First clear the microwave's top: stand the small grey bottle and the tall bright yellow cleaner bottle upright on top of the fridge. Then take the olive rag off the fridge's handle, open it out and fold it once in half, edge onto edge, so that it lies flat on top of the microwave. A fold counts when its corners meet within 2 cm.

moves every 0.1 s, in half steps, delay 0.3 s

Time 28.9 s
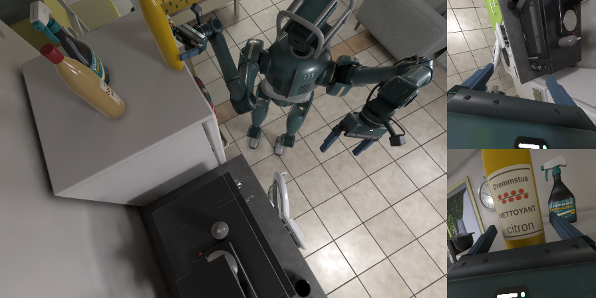C572 R444638377440467427423500564110e506697360 L576665296470587460405468501110e642657359

R521500524
hold
hold
hold
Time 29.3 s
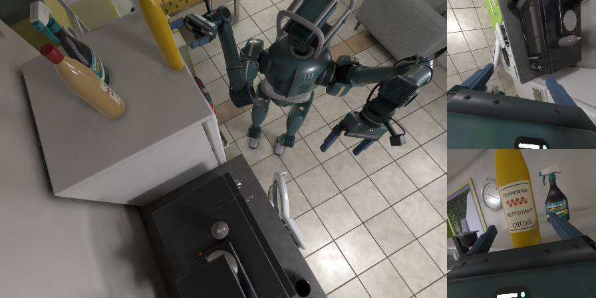C572 R453637388440467427423499564110e505689363 L576665296470587460405468501110e642657358

hold
hold
R497500500
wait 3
R516494488493500493492
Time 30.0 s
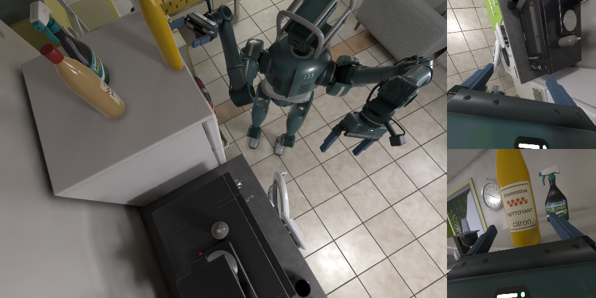C572 R453637388440467427423499564110e504688364 L576665296470587460405468501110e642657359

R536490474487498485500
R560484450477496475500e564548478
R578480431469494466494e547574474
R586486416464490457500e526588475
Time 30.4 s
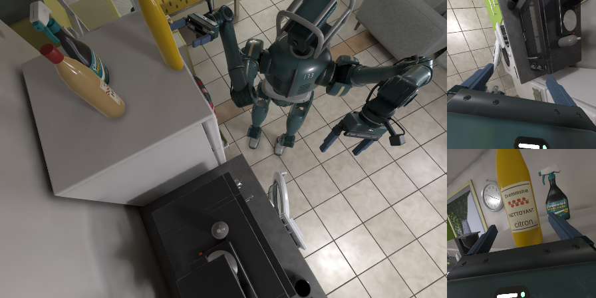C572 R455637386439467428423504563103e506689363 L576665296470587460405468501110e642657359

R581498407463484452500e507580483
R574510402466480450500e495568488
R566520399469478447500e489554494
R557532399472478447500e489550497
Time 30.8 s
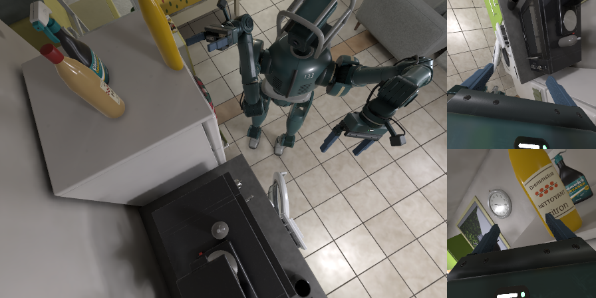C572 R471634371434470431426539555096e516703358 L576665296470587460405468501110e642657359

R547542399475478445500e492548497
R536548399478476445500e494542500
R530554398479476444500e499540501
R524562401481478442500e497542503
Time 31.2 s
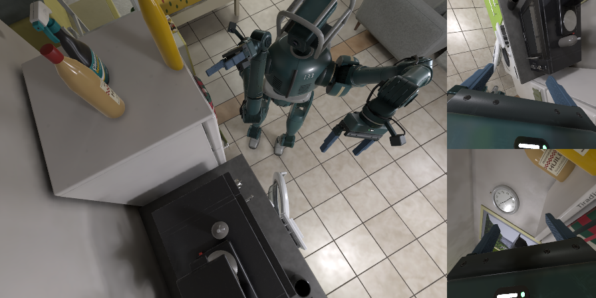C572 R485640350434481427442575533096e514716356 L576665296470587460405468501110e642657359

R520566399482478441500e490544504
R515570399482480441500e488548505
R509576399484480440500e488550508
R503576401485482441500e481548509
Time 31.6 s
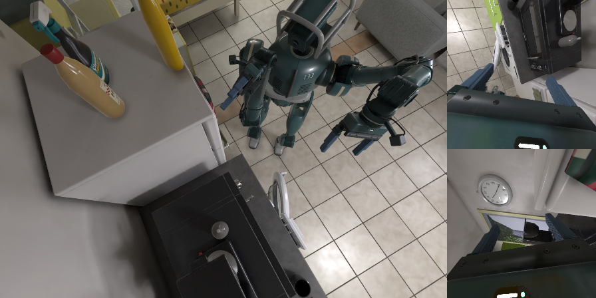C572 R491652329441497419476596514096e514725357 L576665296470587460405468501110e642657359

R499578402487484440500e475546511
R495582401487486440500e477548513
R492582403485488438500e486548515
R489582406484490440500e488546516
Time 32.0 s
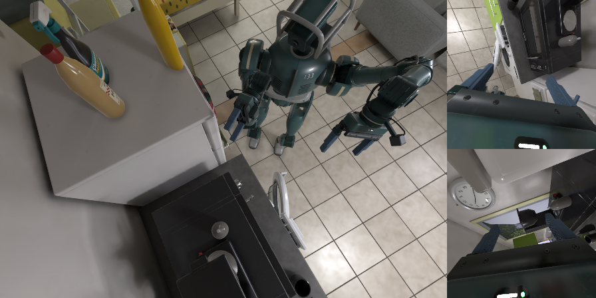C572 R493668307454511412519598502096e511735358 L576665296470587460405468501110e642657359

R486582406484490440500e498542515
R483582408484492440500e515538514
R481580410482494438500e526532511
R480576414481496439500
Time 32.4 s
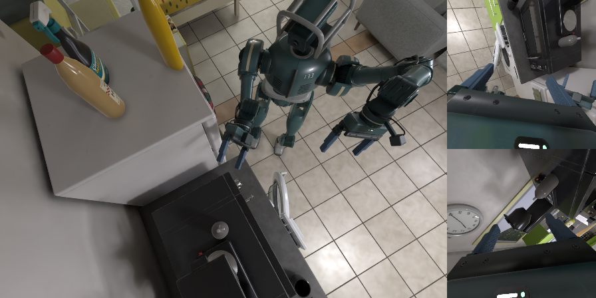C572 R491686286468520407560580496096e507745361 L576665296470587460405468501110e642657359

R476572419479498441500
R476568422477498441500
R477560429476498443500
R482548444479498452500
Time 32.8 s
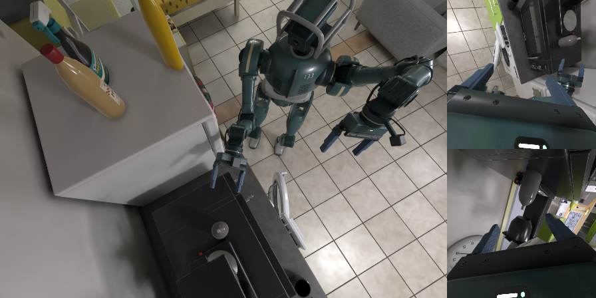C572 R487703268480520404589544491096e511752363 L576665296470587460405468501110e642657359

R485530462484500466500
R493514480490500482500
hold
R500498500500500500500
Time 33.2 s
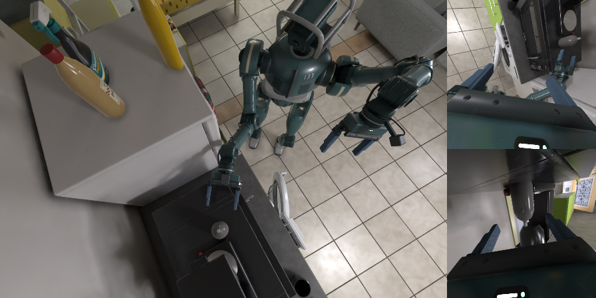C572 R483716254488512401599505488096e514753364 L576665296470587460405468501110e642657359

hold
R501500499
R504504486
R506508468
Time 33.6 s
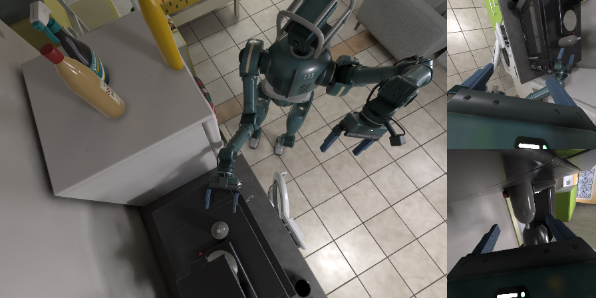C572 R482717252488509401599500488096e515753364 L576665296470587460405468501110e642657359

R504510456
R500512449501502501500
R496508445
R495504446
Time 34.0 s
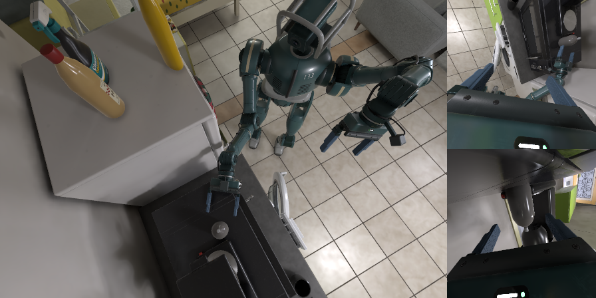C572 R483718248488510401599500488096e514751363 L576665296470587460405468501110e642657359

R493504453
R492504461
R496502477
hold
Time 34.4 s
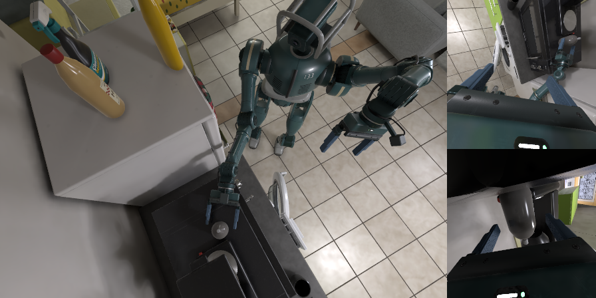C572 R483720236487510401599500487096e510740359 L576665296470587460405468501110e642657359

R500500500500498500500
R499500501500498500494
R499500501500500500500
R500500500500500500494
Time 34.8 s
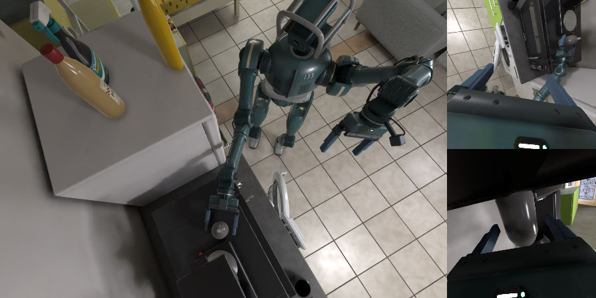C572 R482720232487510401599500487096e506732358 L576665296470587460405468501110e642657359

R501500499500500500494
R500500500500500500494
R500500500500500500494
R500500500500500500494
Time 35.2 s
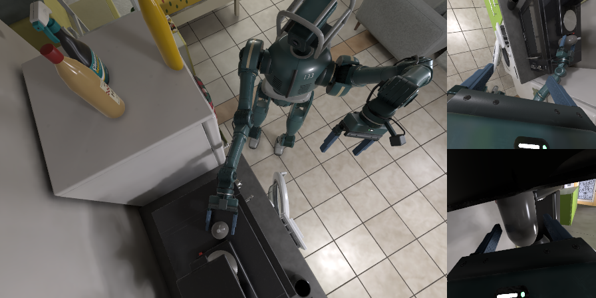C572 R482720233488510401599500488084e506732358 L576665296470587460405468501110e642657359

R500498500500500500494
R500498500500500500494
R500500500500500500494
R500500500500500500494
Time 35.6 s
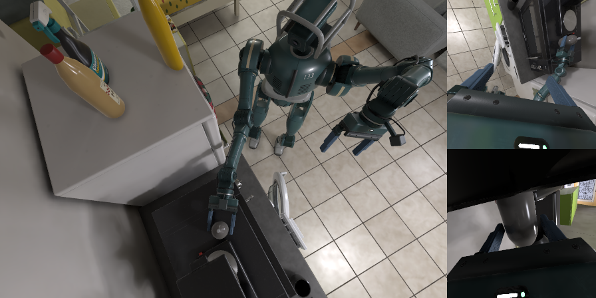C572 R482720232488510401599501488072e506732358 L576665296470587460405468501110e642657359

R500502500500500500494
R500500500500500500494
R500500500500500500494
hold
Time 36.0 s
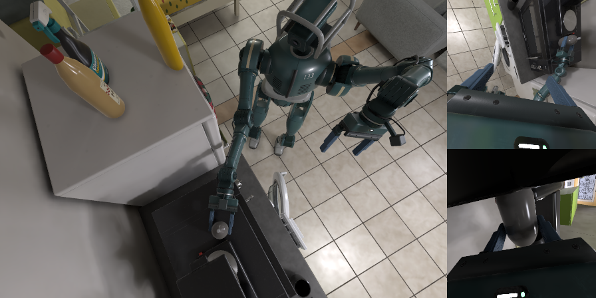C572 R482720232488510401599501488061e506732358 L576665296470587460405468501110e642657359

R500500500500500500494
R500498500
R501488507
R502474514
R502462517e504510502
R503464516
R501478510
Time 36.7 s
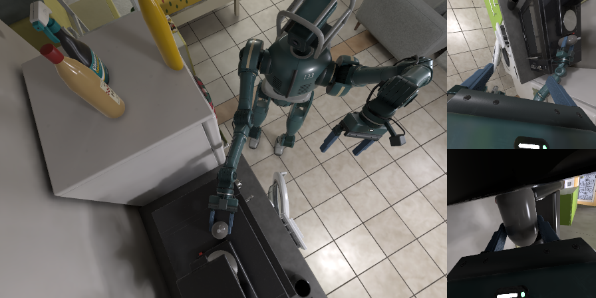C572 R482720233488510401599501488060e506732358 L576665296470587460405468501110e642657359

hold
hold
hold
R504478504
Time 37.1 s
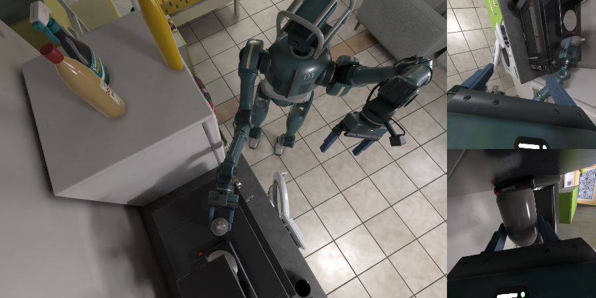C572 R482713236488510401599500488060e507734358 L576665296470587460405468501110e641657359

R506456510
R513424518499496499500
R516402524499494499500
R515386529
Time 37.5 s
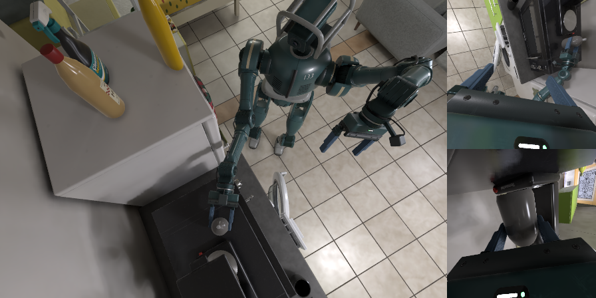C572 R483710236488510401599501488060e508734358 L576665296470587460405468501110e641657359

R512386532499496501500
R512386535
R506388537499496499500e491440502
R503388543e484438503
